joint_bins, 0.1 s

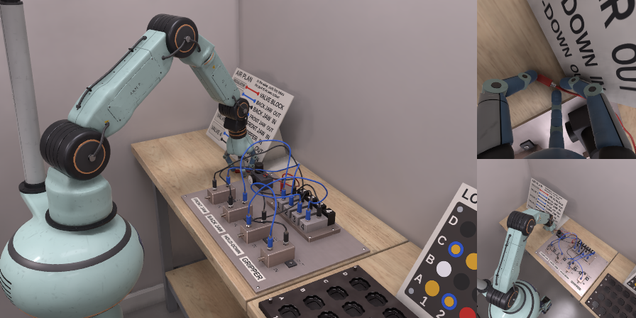R joints -13 47 93 1 24 78, 574 138 10, 19 7 -98, 39 -92 1, 33, tips 0 -43 146, 13 8 147, -13 8 147. Torso joints 318. Camera -279 -1015 755, 53 73 -44, 81 -59 -2

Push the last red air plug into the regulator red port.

128 128 128 128 128 128 57 128 129 128 128 128 128 128 128 128 128
